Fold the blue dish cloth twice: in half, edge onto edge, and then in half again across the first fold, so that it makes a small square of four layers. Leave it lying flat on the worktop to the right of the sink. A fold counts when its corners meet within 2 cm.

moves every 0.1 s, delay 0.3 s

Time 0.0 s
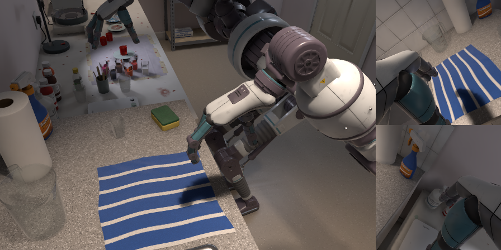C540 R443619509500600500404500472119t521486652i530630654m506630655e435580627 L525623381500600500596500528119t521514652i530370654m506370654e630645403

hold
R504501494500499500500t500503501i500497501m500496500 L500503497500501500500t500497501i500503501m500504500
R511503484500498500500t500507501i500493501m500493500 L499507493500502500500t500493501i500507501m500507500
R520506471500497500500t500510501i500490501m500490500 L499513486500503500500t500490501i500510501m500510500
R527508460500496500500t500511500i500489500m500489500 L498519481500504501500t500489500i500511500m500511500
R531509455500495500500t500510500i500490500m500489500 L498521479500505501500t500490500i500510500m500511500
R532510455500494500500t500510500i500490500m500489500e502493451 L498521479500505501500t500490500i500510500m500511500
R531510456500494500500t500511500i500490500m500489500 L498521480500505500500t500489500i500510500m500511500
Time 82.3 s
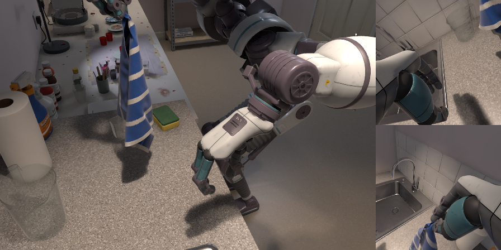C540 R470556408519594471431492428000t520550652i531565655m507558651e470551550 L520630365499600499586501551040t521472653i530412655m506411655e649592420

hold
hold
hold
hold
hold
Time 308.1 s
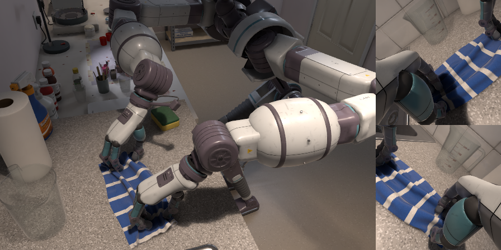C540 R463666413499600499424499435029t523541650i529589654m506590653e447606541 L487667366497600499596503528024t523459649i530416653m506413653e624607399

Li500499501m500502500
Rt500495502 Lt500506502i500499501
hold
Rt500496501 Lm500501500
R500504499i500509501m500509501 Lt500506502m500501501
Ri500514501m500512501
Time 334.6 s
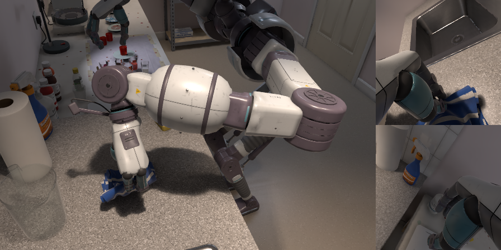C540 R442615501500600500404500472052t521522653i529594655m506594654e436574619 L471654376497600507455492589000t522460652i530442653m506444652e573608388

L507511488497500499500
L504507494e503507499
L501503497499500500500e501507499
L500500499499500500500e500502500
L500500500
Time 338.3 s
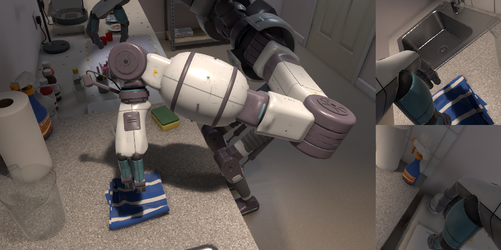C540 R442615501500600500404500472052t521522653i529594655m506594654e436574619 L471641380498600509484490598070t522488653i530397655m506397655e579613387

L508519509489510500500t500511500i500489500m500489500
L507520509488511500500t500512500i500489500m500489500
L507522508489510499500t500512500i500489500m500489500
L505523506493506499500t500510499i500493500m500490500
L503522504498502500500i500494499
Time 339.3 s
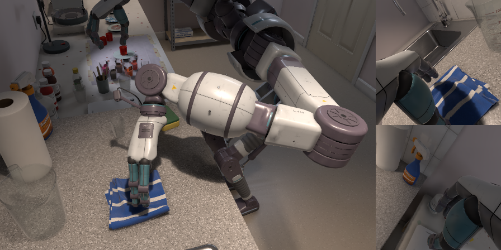C540 R442615501500600500404500472052t521522653i529594655m506594654e436574619 L476658385499599486506514599116t521510653i530374655m506374655e589621387

hold
L499506499501500500500
L499511498502500500500
L500513498
L501511499
L500508501
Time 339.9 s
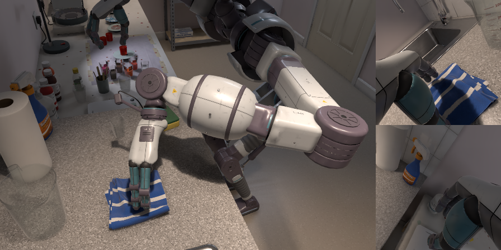C540 R442615501500600500404500472052t521522653i529594655m506594654e436574619 L476660385499599487505513599116t521510653i530373654m506374655e589621388

L500504501
L500503499
hold
L501503496
L501502495
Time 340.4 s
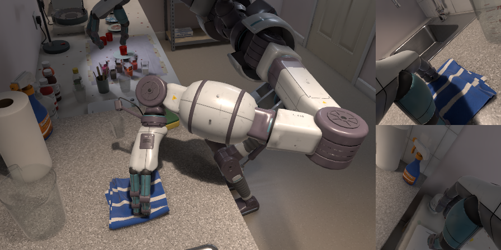C540 R442615501500600500404500472052t521522653i529594655m506594654e436574619 L476665385499599489505511599116t521510653i530373654m506374655e590622388

L502502495
L501502495
hold
Lt500497500
hold
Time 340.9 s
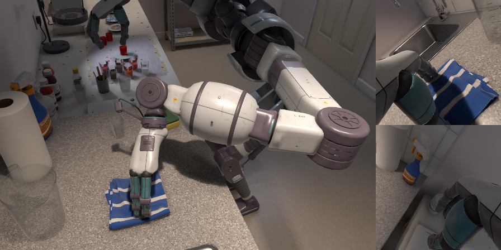C540 R442615501500600500404500472052t521522653i529594655m506594654e436574619 L477665384499599489505511599118t522512652i530373654m506374655e591623388

Lt500496501
Lt500495501
Lt500494501
L501502498
L501502496
L501502495500500500500
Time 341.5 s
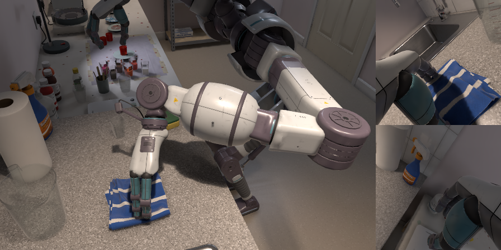C540 R442615501500600500404500472052t521522653i529594655m506594654e436574619 L477665383499599489505511599117t521511652i530373654m506374655e591623388

L501503494
L501502494
L502502495t501498501
L501502496
hold
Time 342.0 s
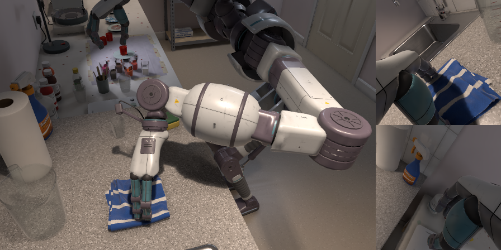C540 R442615501500600500404500472052t521522653i529594655m506594654e436574619 L477665382499600490506510599113t521507652i530373654m506374655e592623388

hold
L500498499
L500493499
L500486500500500500500t500498500
L500481501t499503500
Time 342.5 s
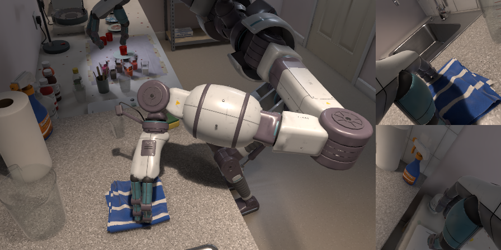C540 R442615501500600500404500472052t521522653i529594655m506594654e436574619 L478665380499600490505510599114t522508653i530373654m506374655e593623388

L500486501t499505500
hold
L500500499
hold
hold
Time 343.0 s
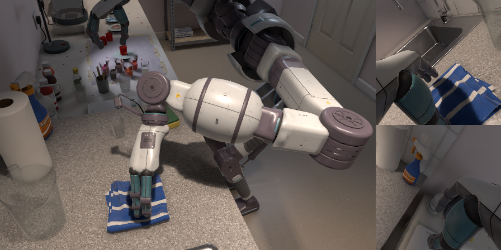C540 R442615501500600500404500472052t521522653i529594655m506594654e436574619 L478659380499600490505510599115t522509653i530373654m506374655e592622388

hold
L500496500500508499500t500496501i500505501m500503500
L500492500500515499500t500493501i500508501m500507500
L500490500501518500500t500490500i500511500m500510500
L499491501501519500500t500490500i500510500m500511500
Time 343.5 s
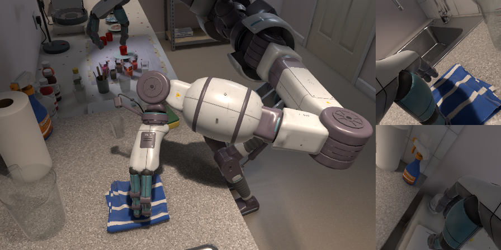C540 R442615501500600500404500472052t521522653i529594655m506594654e436574619 L478659380499600490506510599116t521511653i530373654m506374655e592622388

L497493501501519500500t500494499i500509499m500511500
L494496503501519500500t500496499i500509500m500511500
L492498503502519500500t500494500i500510500m500511500
L491500504502519500500t500491500i500511500m500511500
L492501503501518500500t500490500i500511500m500511500
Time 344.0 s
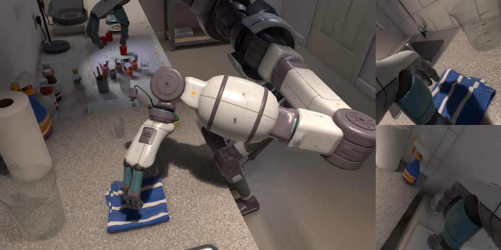C540 R442615501500600500404500472052t521522653i529594655m506594654e436574619 L476654381498600492539508592089t522498654i530389655m506388655e600625389

L492502504501518500500t500491500i500511500m500511500
L492501504501519500500t500491500i500510500m500510500
L492501503501519500500t500491500i500505500m500505500
L491502503502519500500t500490500i500504500m500504500
L491502504502518499500t500501500m500501500
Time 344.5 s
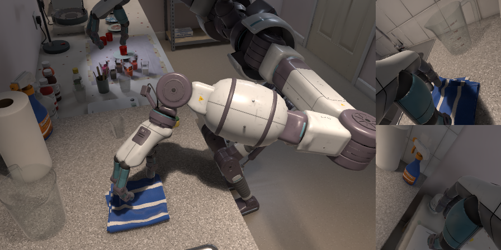C540 R442615501500600500404500472052t521522653i529594655m506594654e436574619 L472655383497600494567506574060t522486654i530406655m506405655e604626390

L491502504501518499500t500494499i500507499m500504499
L491501504501519500500t500499500i500501500m500501500
L492501504502519500500t500494500i500499500
L492501504502518500500t500493499i500502500m500501500
L493502503501515500500t500497500i500498500m500499500
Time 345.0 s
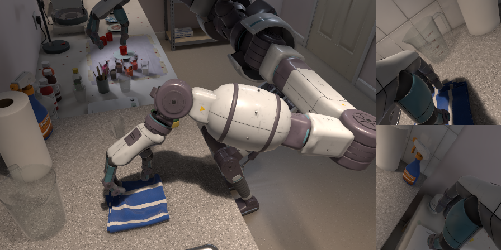C540 R442615501500600500404500472052t521522653i529594655m506594654e436574619 L467655385498600497588503547045t522478653i530413654m506411654e605626391

L494501502501512500500
L497500501501507500500
Li500499500
hold
hold
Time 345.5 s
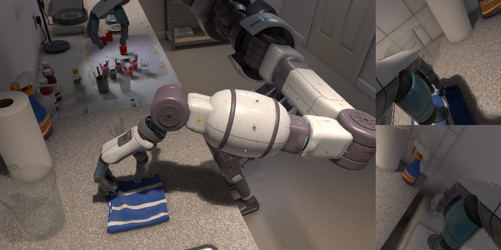C540 R442615501500600500404500472052t521522653i529594655m506594654e436574619 L464656387498600499598502521041t522473653i530411655m506411654e603625390

L501508502
L502516505
L502519504
L501518502
L500515500
L500512500
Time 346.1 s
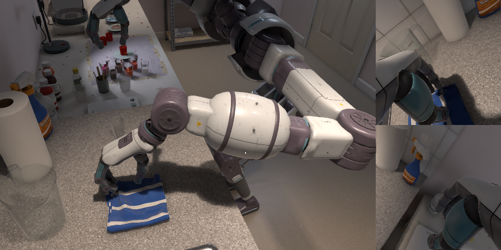C540 R442615501500600500404500472052t521522653i529594655m506594654e436574619 L464659388498600500598502521042t522473653i530411655m506411654e604626390

L500509500
L500506500
L500505500t500501500
hold
hold
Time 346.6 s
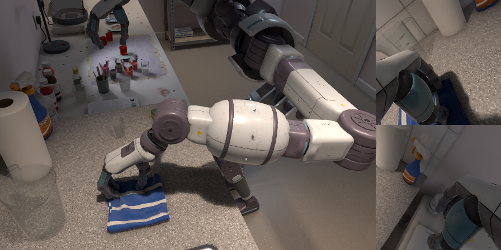C540 R442615501500600500404500472052t521522653i529594655m506594654e436574619 L465666388498600500598502521042t521473653i530411655m506411654e605626391

Li500490500m500490500
hold
hold
hold
hold
hold
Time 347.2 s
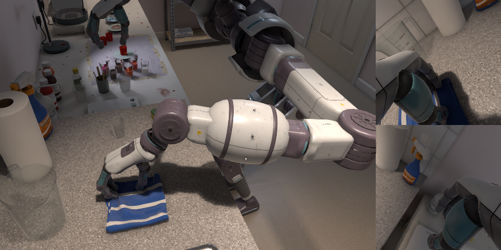C540 R442615501500600500404500472052t521522653i529594655m506594654e436574619 L465666388498600500598502521048t521473653i530404655m506404654e605626391

hold
hold
hold
Li500498500m500498500
Li500490500m500490500
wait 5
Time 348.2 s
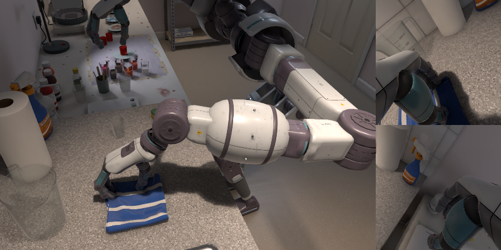C540 R442615501500600500404500472052t521522653i529594655m506594654e436574619 L465666388498600500598502521057t521473653i530394655m506395654e605626391

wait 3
L499500499
L499495499
L500488500
L500483501
L500487501
L500495500
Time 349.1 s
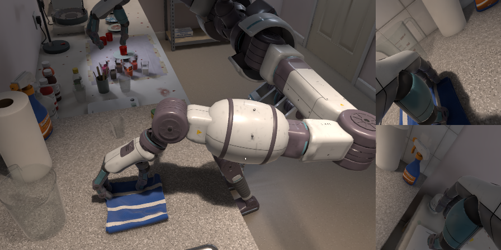C540 R442615501500600500404500472052t521522653i529594655m506594654e436574619 L464665388498600500598502521061t521473653i530392654m506392654e605626391

hold
hold
L500498500500492500500t500512500i500507500m500507500
L500495500500485500500t500515500i500504500m500504500
L500494501500482500500t500517500i500499500m500499500
